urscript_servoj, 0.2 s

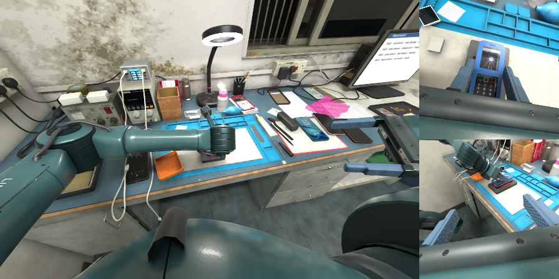R joints -26 40 65 124 126 -93 126, 272 -354 212, 47 81 -34, 88 -46 12, 110. L joints 79 -1 -95 94 -148 90 97, 496 -96 62, 72 -1 -69, -1 -100 1, 49. Torso joints 280. Camera 109 -16 451, 70 -14 -70, -20 -98 0
servoj([-0.4545, 0.7020, 1.1363, 2.1711, 2.2006, -1.6307, 2.2062]) # right
rq_move(0) # right
servoj([1.3751, -0.0096, -1.6630, 1.6361, -2.5767, 1.5711, 1.6896]) # left
rq_move(142) # left
set_torso([0.280])

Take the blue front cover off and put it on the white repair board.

servoj([1.3754, -0.0132, -1.6617, 1.6311, -2.5761, 1.5714, 1.6883]) # left
rq_move(164) # left
